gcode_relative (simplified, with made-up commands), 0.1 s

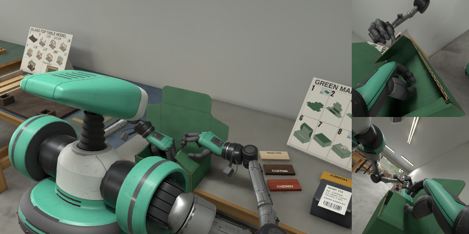R 452 -62 931, -5 79 -62, -4 62 79, 26, tips 15 31 123, 24 72 125, 6 72 124, -10 40 61, -21 40 56. L 468 45 820, 6 -20 -98, -8 98 -20, 10, tips 15 -35 124, 24 -60 125, 6 -60 125, -10 -40 66, -22 -39 60. Base. Camera -417 -610 1629, 72 50 -48, 56 -83 -2

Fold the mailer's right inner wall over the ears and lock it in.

T1 G91 G1 X0.2 Y-2.1 Z-2.2 A-4.0 B-0.4 C0.0 S22.9
T1 M100 (thumb) 0.2 -1.7 0.6
T1 M100 (ring) 0.0 0.0 -1.6
T1 M100 (little) -0.8 0.6 -1.2
T2 G91 G1 X0.0 Y0.0 Z0.0 A0.0 B0.0 C0.0 S24.1
